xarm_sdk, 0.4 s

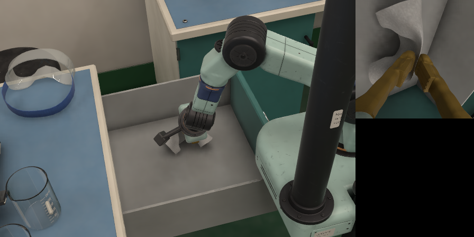R 323 259 70, 63 0 -77, 77 0 63, 2. Camera -449 408 889, 70 -11 -71, -23 -97 -7
arm.set_servo_cartesian([323.2, 258.6, 69.7, 140.6, 0.1, 89.9])
arm.set_gripper_position(21)

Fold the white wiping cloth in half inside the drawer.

arm.set_servo_cartesian([304.2, 259.8, 57.1, 140.6, 0.1, 89.9])
arm.set_gripper_position(51)
